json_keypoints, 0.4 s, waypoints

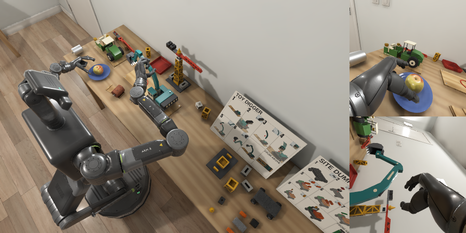R 538 99 321, 95 15 -28, -1 90 43, 41, tips 15 19 125, 24 75 126, 7 75 125, -10 40 66, -22 39 60. L 349 575 76, 63 -52 -57, -73 -65 -21, 96, tips 15 9 124, 24 -103 125, 6 -102 126, -10 -41 66, -22 -39 59. Base. Camera 115 -568 1138, 33 37 -87, 75 -67 0
{"right": {"points": [424.5, 81.4, 354.4, 538.8, 71.6, 307.9, 538.0, 126.3, 333.8], "thumb": [14.9, 19.3, 124.5], "index": [23.9, 74.6, 125.6], "middle": [6.8, 75.1, 125.0], "ring": [-9.7, 40.0, 65.9], "little": [-21.6, 39.1, 59.9]}, "left": {"points": [273.2, 638.3, 144.5, 306.5, 537.6, 63.7, 391.3, 613.0, 88.0], "thumb": [14.8, 8.8, 124.0], "index": [24.0, -102.7, 125.4], "middle": [6.1, -101.9, 125.7], "ring": [-10.2, -40.5, 66.2], "little": [-21.6, -39.4, 59.3]}, "base": [0.0, 0.0, 0.000]}

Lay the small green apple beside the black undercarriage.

{"right": {"points": [424.9, 81.2, 354.4, 539.1, 71.3, 307.7, 538.3, 126.3, 333.7], "thumb": [15.0, 19.0, 124.7], "middle": [6.7, 75.7, 125.2], "ring": [-9.7, 39.9, 65.9], "little": [-21.5, 39.2, 60.0]}, "left": {"points": [298.5, 618.4, 108.1, 332.3, 518.3, 27.0, 416.8, 593.4, 52.2], "thumb": [14.9, 8.3, 124.5], "index": [24.0, -102.7, 125.5], "middle": [6.0, -102.0, 125.7], "ring": [-10.3, -40.1, 65.7], "little": [-21.4, -39.6, 59.3]}}
